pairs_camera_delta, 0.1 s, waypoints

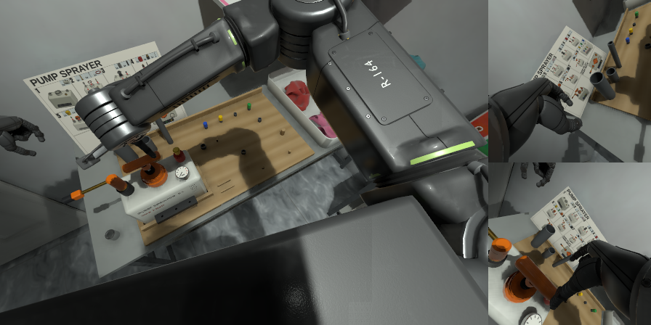R -239 -50 469, 6 41 91, -62 -70 35, 51, tips 12 -5 104, 12 80 105, 5 37 63, -9 34 56, -18 33 50. L -516 -43 488, 0 48 88, -5 87 -48, 16, tips 13 -19 105, 13 -60 105, 5 -36 62, -8 -34 55, -18 -32 50. Base. Head -15 61. Camera 682, 0 -48 -88

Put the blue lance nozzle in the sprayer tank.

R: position x=+30 y=-59 z=+101 rotation rx=+10.3 ry=-3.7 rz=-18.4 grip=-20 thumb thumb_x=+0 thumb_y=+12 thumb_z=+0 index index_x=+0 index_y=-19 index_z=+0 middle middle_x=+0 middle_y=+0 middle_z=+0 ring ring_x=+0 ring_y=+0 ring_z=+0 little little_x=+0 little_y=+0 little_z=+0 | L: position x=+0 y=+0 z=+1 rotation rx=+0.4 ry=+0.5 rz=-0.2 grip=+1 thumb thumb_x=+1 thumb_y=+1 thumb_z=+0 index index_x=+0 index_y=+0 index_z=+0 middle middle_x=+0 middle_y=+0 middle_z=+0 ring ring_x=+0 ring_y=+0 ring_z=+0 little little_x=+0 little_y=+0 little_z=+0 | base forward=+0 left=+1 turn_left=-0.1 | head pan=+0.5 tilt=-0.9
